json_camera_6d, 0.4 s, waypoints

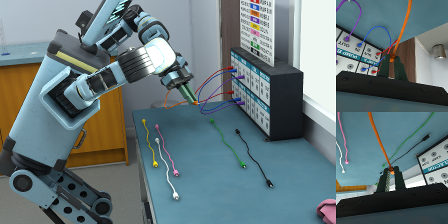R 89 -44 1751, 54 82 -18, 65 -27 71, 13. L 71 -150 2065, 50 56 66, -69 -21 70, 13. Base. Camera 1540, -6 -95 -32
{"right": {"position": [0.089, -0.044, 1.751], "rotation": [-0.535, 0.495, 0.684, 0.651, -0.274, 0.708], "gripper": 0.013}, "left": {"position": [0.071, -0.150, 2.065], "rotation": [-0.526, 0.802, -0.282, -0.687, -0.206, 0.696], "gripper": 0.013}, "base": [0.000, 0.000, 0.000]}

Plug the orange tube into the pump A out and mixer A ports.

{"right": {"position": [0.149, -0.099, 1.831], "rotation": [-0.691, 0.589, 0.418, 0.282, -0.313, 0.907], "gripper": 0.000}, "left": {"position": [0.168, -0.181, 2.095], "rotation": [-0.694, 0.720, -0.007, -0.312, -0.292, 0.904], "gripper": 0.000}, "base": [0.000, 0.000, 0.000]}
